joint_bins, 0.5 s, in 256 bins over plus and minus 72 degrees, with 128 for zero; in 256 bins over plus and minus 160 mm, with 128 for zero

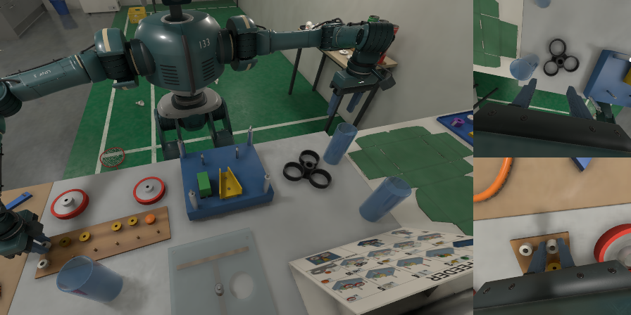R joints 93 72 -121 72 -80 63 -96, 433 -551 28, 0 0 -100, -100 -5 0, 23. L joints 105 73 -85 98 97 -109 22, 417 412 292, 0 0 -100, -7 -100 0, 60. Torso joints 356. Base. Camera 826 -76 693, -62 22 -76, 32 95 1

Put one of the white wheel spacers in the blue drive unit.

147 136 137 138 120 154 133 0 128 128 128 128 128 128 128 138 128 128 128 128
